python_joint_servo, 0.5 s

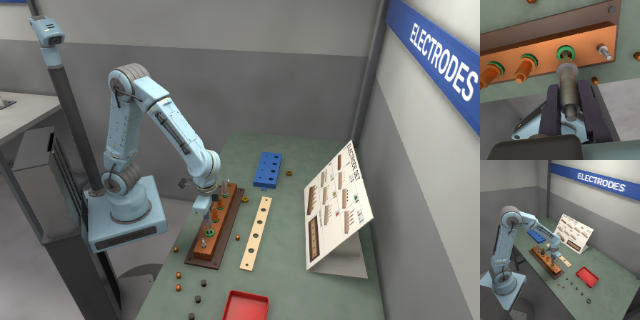R joints 38 14 -14 121 -8 52 -34, 312 -297 1014, 1 1 -100, -58 -82 -1, 19. Torso joints 514. Base. Camera 129 -1042 1734, 31 77 -56, 92 -38 -1
arm.servo_j([0.664, 0.251, -0.244, 2.120, -0.137, 0.912, -0.598])
arm.gripper.move(0.019)
torso.move(0.514)
base.move(0.000, 0.000, 0.000)

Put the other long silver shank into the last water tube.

arm.servo_j([0.677, 0.318, -0.232, 2.169, -0.068, 0.778, -0.590])
arm.gripper.move(0.000)
